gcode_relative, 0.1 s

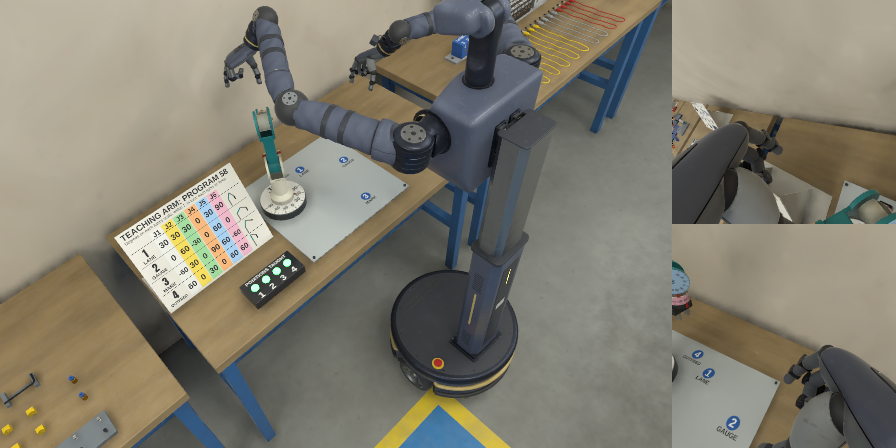R 550 -54 1170, -9 40 -91, 99 9 -5, 47, tips 15 4 124, 15 89 126, 6 43 74, -10 40 66, -21 39 60. L 696 314 1306, -5 8 -100, -60 -80 -3, 58, tips 15 3 124, 15 -97 125, 6 -44 74, -10 -41 65, -22 -39 60. Base. Camera -571 951 2232, 52 -38 -77, -67 -74 -9

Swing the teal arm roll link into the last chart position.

T1 G91 G1 X0.2 Y0.4 Z0.2
T2 G91 G1 X0.0 Y0.3 Z0.8 A0.0 B0.0 C0.0 S58.7
